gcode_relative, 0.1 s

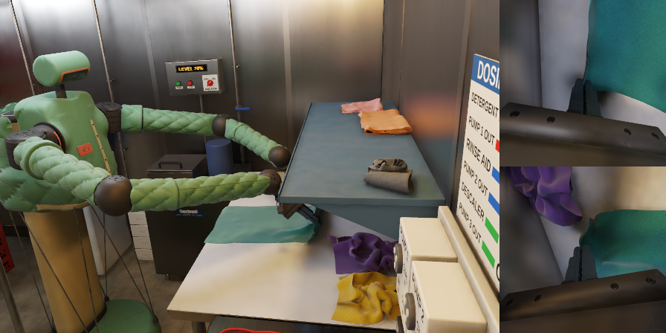R 1095 -71 969, 70 16 -69, -68 -16 -72, 2. L 1074 148 969, 71 -4 -70, -70 4 -72, 2. Base. Camera 1308 -1341 1646, -30 89 -34, 95 30 -8

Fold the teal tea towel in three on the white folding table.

T1 G91 G1 X-8.2 Y-1.3 Z4.4 A0.0 B0.0 C0.0 S0.0
T2 G91 G1 X-7.8 Y-1.8 Z5.2 A0.1 B-0.6 C0.0 S2.3
